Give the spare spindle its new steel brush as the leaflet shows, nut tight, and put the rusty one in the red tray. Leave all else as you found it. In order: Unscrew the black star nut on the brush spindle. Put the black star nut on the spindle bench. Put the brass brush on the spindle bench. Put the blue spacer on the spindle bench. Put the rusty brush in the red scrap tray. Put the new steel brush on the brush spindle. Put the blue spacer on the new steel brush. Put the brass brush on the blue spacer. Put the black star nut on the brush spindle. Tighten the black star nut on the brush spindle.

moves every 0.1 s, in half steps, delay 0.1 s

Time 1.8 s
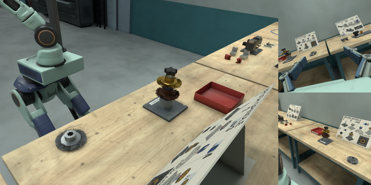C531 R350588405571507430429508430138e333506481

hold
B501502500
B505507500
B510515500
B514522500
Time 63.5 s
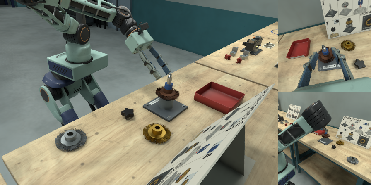C531 R525584434561562450436500423058e400519452

R518518485
R524524479
R523526481
R518522485
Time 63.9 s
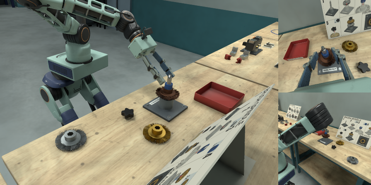C531 R530589430560562450436500423058e404521449

R512518492
R508514493500500500460
R503508497500500500460
R500504500500500500460
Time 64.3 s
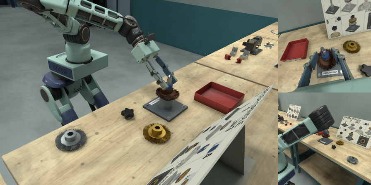C531 R532593428560562450436500423052e408523446

R500500500500500500460
R500500500500500500466
hold
hold
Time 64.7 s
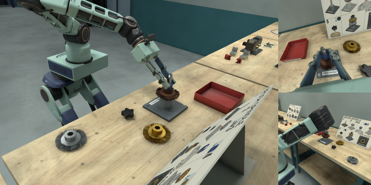C531 R532593428560562450436500423030e408523446

hold
hold
R500486500e494500502
R500472500
R500452500
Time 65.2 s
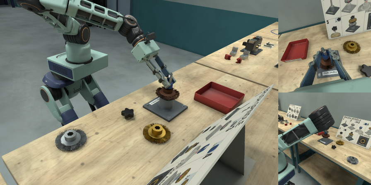C531 R532592428561562450436500423030e408523446

R500434500
R500428500e485472524
R503432503e487480517
R515466526499496498500
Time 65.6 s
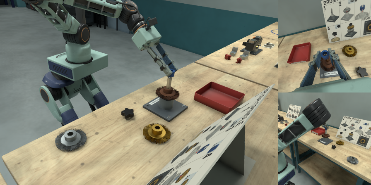C531 R532579428560562450436500423030e405517452

R529502553499490498500
R537530565500488500500
R539546571500488500500e550508485
R540556573500486500500e557516480
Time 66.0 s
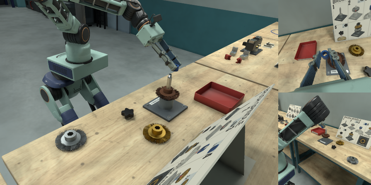C531 R539578440564562454442500419030e410515452

R538558567500486500500e557518482
R536562568502488499500e563524480
R535566564502488499500e567532479
R530570557500488500500e564538478
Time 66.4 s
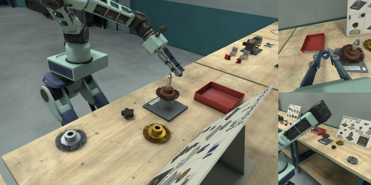C531 R548592455568561460449500414030e423519448

R525576548500490500500e564546478
R519574536e554548479
R511570526501496502500e545548482
R505550513
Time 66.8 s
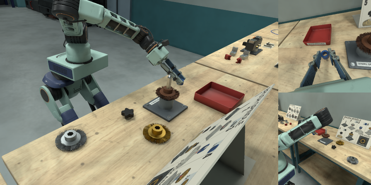C531 R553608464570561464454500411030e437529443

R502532506
hold
R497504499
hold
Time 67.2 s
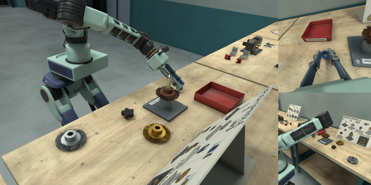C531 R554614465570562465455500411030e441534441

hold
R500506500
R502512499
R502516499
